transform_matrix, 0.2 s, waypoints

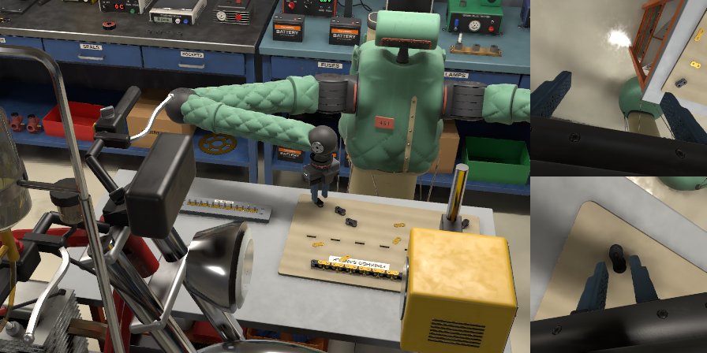R 527 -246 45, 0 0 -100, -62 78 0, 28. L 647 427 279, 0 0 -100, 0 -100 0, 110. Base. Camera 2142 -201 1342, -79 -11 -60, -12 99 -1
right matrix: -0.781 -0.625 -0.001 0.527 -0.625 0.781 0.000 -0.246 0.001 0.001 -1.000 0.045; gripper: 0.028
left matrix: 1.000 0.000 -0.002 0.647 0.000 -1.000 -0.001 0.427 -0.002 0.001 -1.000 0.279; gripper: 0.110
base: 0.000 0.000 0.000

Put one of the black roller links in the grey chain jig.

right matrix: -0.781 -0.625 -0.001 0.527 -0.625 0.781 0.000 -0.247 0.001 0.001 -1.000 0.041
left matrix: 1.000 0.000 -0.002 0.647 0.000 -1.000 -0.002 0.427 -0.002 0.002 -1.000 0.279
